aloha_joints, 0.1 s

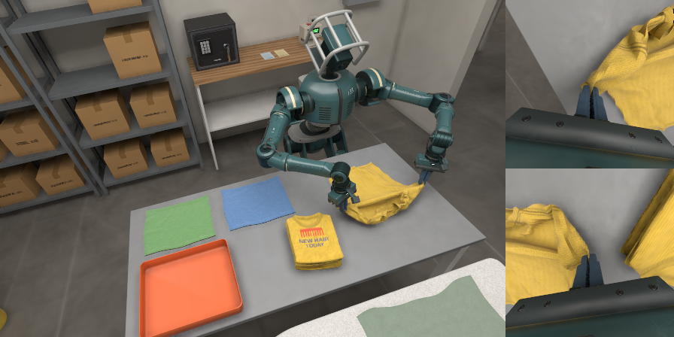R joints 79 38 -79 88 -97 85 -151, 528 -160 862, 7 14 -99, 34 -93 -11, 3. L joints 81 48 -81 93 -94 84 11, 514 220 870, 8 -14 -99, -55 -83 7, 3. Torso joints 320. Base. Camera 1179 -643 1818, -72 14 -68, 27 96 -9
[1.409, 0.836, -1.408, 1.628, -1.633, 1.461, 0.197, 0.03, 1.378, 0.663, -1.378, 1.542, -1.685, 1.481, -2.630, 0.02, 0.320, 0.000, 0.000, 0.000]

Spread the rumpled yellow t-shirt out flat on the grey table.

[1.402, 0.845, -1.401, 1.590, -1.627, 1.442, 0.095, 0.00, 1.377, 0.669, -1.371, 1.517, -1.677, 1.472, -2.670, 0.00, 0.320, 0.000, 0.000, 0.000]
